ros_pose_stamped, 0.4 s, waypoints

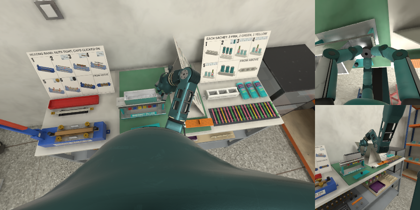R 499 -91 164, 6 16 -99, -69 -71 -16, 17, tips 0 -20 151, 14 8 150, -12 7 149. Base. Head -7 62. Camera 95 -9 823, 47 -6 -88, -12 -99 0
pose: {position: {x: 0.4992, y: -0.0910, z: 0.1644}, orientation: {x: -0.924, y: 0.373, z: -0.001, w: 0.086}}
gripper: {position: 0.0166}
thumb: {thumb_x: 0.0000, thumb_y: -0.0202, thumb_z: 0.1509}
index: {index_x: 0.0140, index_y: 0.0081, index_z: 0.1496}
middle: {middle_x: -0.0116, middle_y: 0.0067, middle_z: 0.1495}
base: {forward: 0.0000, left: 0.0000, turn_left: 0.000}
head: {pan: -0.121, tilt: 1.082}

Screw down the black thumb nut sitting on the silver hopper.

pose: {position: {x: 0.4997, y: -0.0888, z: 0.1643}, orientation: {x: -0.789, y: 0.608, z: -0.025, w: 0.083}}
gripper: {position: 0.0028}
thumb: {thumb_x: 0.0000, thumb_y: -0.0173, thumb_z: 0.1494}
index: {index_x: 0.0104, index_y: 0.0055, index_z: 0.1475}
middle: {middle_x: -0.0080, middle_y: 0.0041, middle_z: 0.1474}
